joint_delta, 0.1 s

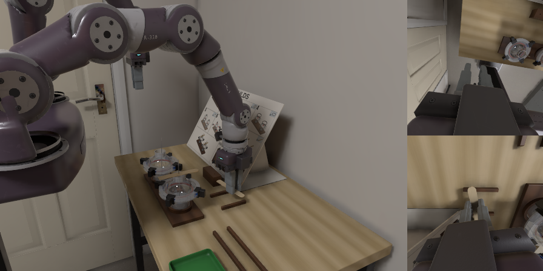R joints -15 63 13 72 0 32 92, 526 -67 46, 1 0 -100, -97 -23 -1, 15. L joints 25 5 18 115 0 42 -23, 349 322 292, 0 0 -100, 3 -100 0, 20. Torso joints 828. Base. Camera 161 -704 483, 37 86 -35, 92 -40 -1

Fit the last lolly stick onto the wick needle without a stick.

R485424509560501508394485 L501499500501500500499500 B500500500
